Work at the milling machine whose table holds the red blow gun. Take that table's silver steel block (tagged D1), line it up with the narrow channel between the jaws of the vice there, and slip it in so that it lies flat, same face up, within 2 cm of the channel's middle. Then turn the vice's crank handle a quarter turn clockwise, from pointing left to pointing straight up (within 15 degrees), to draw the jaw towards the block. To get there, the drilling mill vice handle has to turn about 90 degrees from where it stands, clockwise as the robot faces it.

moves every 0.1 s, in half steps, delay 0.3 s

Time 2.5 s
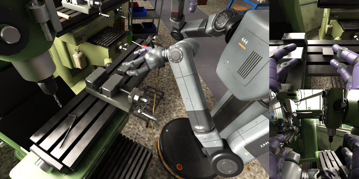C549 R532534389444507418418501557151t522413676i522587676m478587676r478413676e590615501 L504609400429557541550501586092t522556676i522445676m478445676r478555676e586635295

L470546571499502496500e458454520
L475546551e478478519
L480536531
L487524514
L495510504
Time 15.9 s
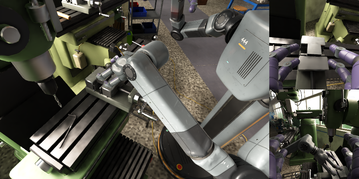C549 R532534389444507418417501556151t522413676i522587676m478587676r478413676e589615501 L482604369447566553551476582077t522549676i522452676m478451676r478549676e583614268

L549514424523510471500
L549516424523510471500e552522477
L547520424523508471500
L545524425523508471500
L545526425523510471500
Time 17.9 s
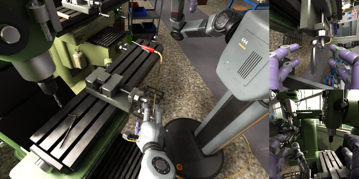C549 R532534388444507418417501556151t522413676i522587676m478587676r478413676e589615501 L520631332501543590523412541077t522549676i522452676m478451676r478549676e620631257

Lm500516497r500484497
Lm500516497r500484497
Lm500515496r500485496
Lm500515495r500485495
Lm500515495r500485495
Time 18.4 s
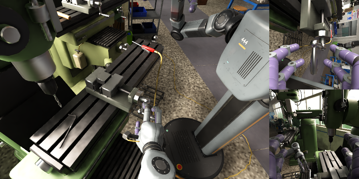C549 R532534388444507418417501556151t522413676i522587676m478587676r478413676e589615501 L520631332501543590523412541077t522549676i522452676m478470674r478530674e620631257

Lm500514494r500486494
Lm500514494r500486494
Lm500514494r500486494
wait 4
L501498498
hold
hold
L502490499491500505500
L502482501482500509500
L505474503475500515500
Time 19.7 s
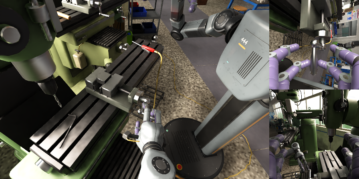C549 R532534389444507418417501556151t522413676i522587676m478587676r478413676e589615501 L520631332500543590523412541078t522549676i522452676m478482671r478518671e620631257

L505468505469500517500
L506466507468500518500
L507468510468500518500
L510470512468500518500
L510468512468500518500
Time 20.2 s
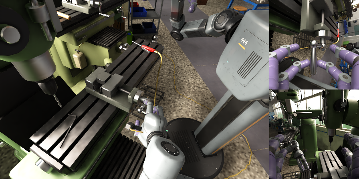C549 R532534389444507418417501556151t522413676i522587676m478587676r478413676e589615501 L520626333494561579533426559078t522549676i522452676m478480672r478517671e618624251

L510470514468500518500
L513472517468500518500
L514476519468500518500
L514478521468502518500
L515480523468502518500
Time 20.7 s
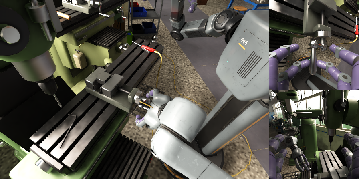C549 R531534388444507418418501557151t522413676i522587676m478587676r478413676e589615501 L522619336481580557543455578078t522549676i522452676m478480672r478515670e612615247

L517482524468500518500
L517482524468500518500
L518484526468500518500
L518488528468500518500
L519490530468500518500e446472524
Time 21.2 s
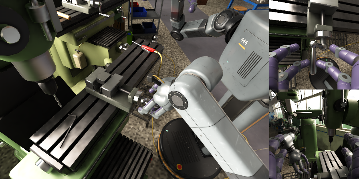C549 R531534388444507418418501557151t522413676i522587676m478587676r478413676e589615501 L524615340466589530549490587078t522549676i522452676m478480672r478515670e602608248

L519492530468500518500e445450518
L519494530467500516500e442434516
L519498530469500515500e443436525
L518500528471500515500e445446534
L517502524475500513500e453448532
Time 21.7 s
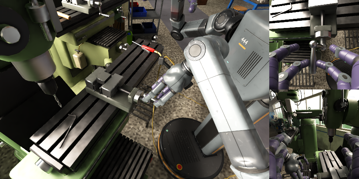C549 R531534388444507418418501557151t522413676i522587676m478587676r478413676e590615501 L528612346450586502547526584078t522549676i522452676m478480672r478515670e587596253

L514502519480500510500e463454525
L509502510489500505500e480472516
Le493492506
hold
hold
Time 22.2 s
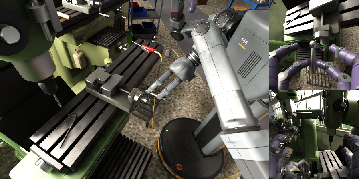C549 R531534389444507418417501556151t522413676i522587676m478587676r478413676e590615501 L530611351439577482542551575078t522549676i522452676m478480672r478515670e577583260

L502504501m500512496r500492497
Lm500504499r500497499
Lt500501500i500499500m500499500r500501500
Lt500503500i500497500m500498500r500502500
Lt500504500i500496500m500498500r500504500
Lt500505500i500495500m500497500r500505501
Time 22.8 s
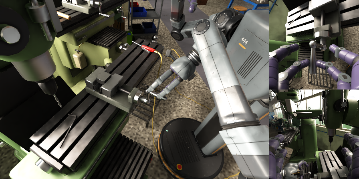C549 R532534389444507418417501556151t522413676i522587676m478587676r478413676e590615501 L531611352439577482542551575078t522549676i522452676m478479672r478515670e577583260

Lt500510500i500489500m500476502r500524504
Lt500507500i500493500m500464502r500532505
Lt500502500i500498500m500473502r500529504
Lt500496500i500503500m500489501r500517502
L502498499i500504500
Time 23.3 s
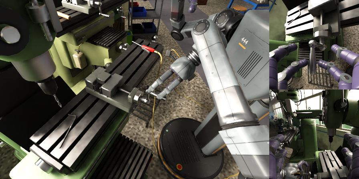C549 R532534389444507418417501556151t522413676i522587676m478587676r478413676e590615501 L531612352439577482542551575096t522558676i522443676m478464674r478530673e577583260

L509486504t500497500r500503500e494478502
L518472505r500502500e492450502
L527454507e491434507
L532442510e492420509
L527436509e496416509
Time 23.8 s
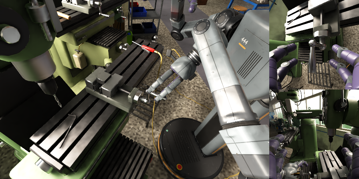C549 R532534388444507418417501556151t522413676i522587676m478587676r478413676e590615501 L532610352439577482542551575091t522555676i522445676m478446676r478553676e576578260

L521436507499500498500e504416505
L516448504e509426504
L509462504e511444501
L504480501e506472500
Le502492499
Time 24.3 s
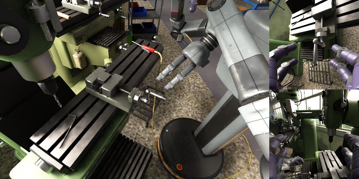C549 R532534389444507418417501556151t522413676i522587676m478587676r478413676e590615501 L539594354439577482542551575090t522555676i522445676m478446676r478554676e576556261

hold
hold
hold
hold
hold
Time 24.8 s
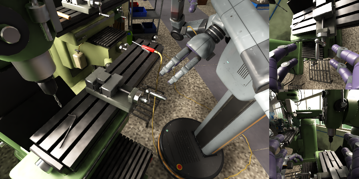C549 R532534389444507418417501556151t522413676i522587676m478587676r478413676e590615501 L540590354439577482542551575090t522555676i522445676m478446676r478554676e577553261

hold
hold
hold
hold
hold
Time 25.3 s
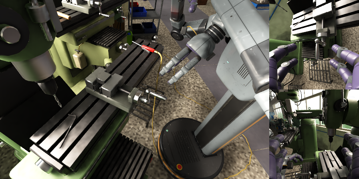C549 R532534389444507418417501556151t522413676i522587676m478587676r478413676e590615501 L540590354439577482542551575090t522555676i522445676m478446676r478554676e577553261

hold
hold
hold
hold
hold
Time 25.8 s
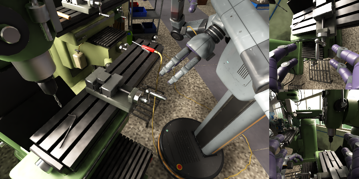C549 R532534389444507418417501556151t522413676i522587676m478587676r478413676e590615501 L540590354439577482542551575090t522555676i522445676m478446676r478554676e577553261

done
